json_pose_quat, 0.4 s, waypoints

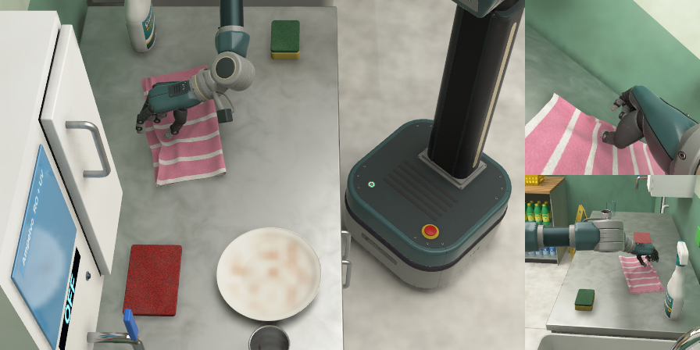R 703 -254 895, 36 -21 -91, 73 -55 42, 27, tips 16 18 124, 15 76 125, 6 43 74, -10 40 66, -22 39 59. Camera 1262 746 2352, -37 -43 -83, -73 68 -3
{"arm": {"position": [0.703, -0.254, 0.895], "rotation": [0.180, 0.871, 0.441, 0.118], "gripper": 0.027, "thumb": [0.016, 0.018, 0.124], "index": [0.015, 0.076, 0.125], "middle": [0.006, 0.043, 0.074], "ring": [-0.010, 0.040, 0.066], "little": [-0.022, 0.039, 0.059]}}

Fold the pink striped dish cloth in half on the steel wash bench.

{"arm": {"position": [0.724, -0.246, 0.891], "rotation": [0.176, 0.874, 0.436, 0.122], "thumb": [0.016, 0.017, 0.124], "index": [0.015, 0.075, 0.125], "middle": [0.006, 0.044, 0.075], "ring": [-0.010, 0.040, 0.067], "little": [-0.021, 0.039, 0.059]}}
